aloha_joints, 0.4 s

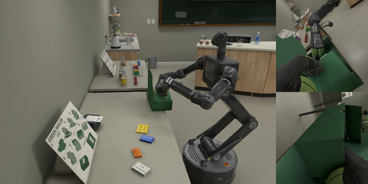R joints 38 43 -45 101 67 -47 -66, 544 -137 815, 63 3 -78, 0 100 4, 0, tips 14 34 122, 18 46 122, 5 46 125, -12 46 121, -27 87 110. L joints 61 35 -48 86 97 -79 -51, 508 104 921, 6 -15 -99, 1 99 -15, 64, tips 15 -6 124, 21 -84 125, 4 -87 125, -13 -88 121, -27 -87 109. Torso joints 362. Base. Camera 895 1636 1610, -11 -92 -38, -99 12 -1
[1.069, 0.609, -0.833, 1.501, 1.691, -1.387, -0.892, 0.67, 0.015, -0.006, 0.124, 0.021, -0.084, 0.125, 0.004, -0.087, 0.125, -0.013, -0.088, 0.121, -0.027, -0.087, 0.109, 0.663, 0.748, -0.793, 1.759, 1.176, -0.817, -1.151, 0.00, 0.014, 0.034, 0.122, 0.018, 0.046, 0.122, 0.005, 0.046, 0.125, -0.012, 0.046, 0.121, -0.027, 0.087, 0.110, 0.362, 0.000, 0.000, 0.000]

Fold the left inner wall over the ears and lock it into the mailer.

[1.042, 0.577, -0.960, 1.582, 1.437, -1.234, -0.861, 0.70, 0.015, -0.006, 0.124, 0.021, -0.089, 0.126, 0.004, -0.088, 0.125, -0.013, -0.088, 0.121, -0.027, -0.087, 0.109, 0.649, 0.746, -0.800, 1.746, 1.175, -0.809, -1.158, 0.00, 0.019, 0.059, 0.110, 0.020, 0.036, 0.117, 0.005, 0.037, 0.119, -0.012, 0.042, 0.119, -0.027, 0.089, 0.109, 0.361, 0.000, 0.000, 0.000]
